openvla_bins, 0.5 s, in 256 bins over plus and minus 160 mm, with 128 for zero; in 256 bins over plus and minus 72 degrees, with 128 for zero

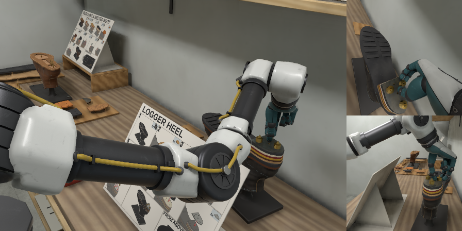R 271 52 876, -4 90 43, 35 -39 85, 19, tips 15 30 124, 24 64 125, 7 64 125, -10 41 61, -22 40 56. Base. Camera 658, 4 -90 -44

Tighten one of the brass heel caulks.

129 127 129 129 96 113 51 128 128 128 128 128 128 128 128 129 128 128 130 128 127 130 128 128 128
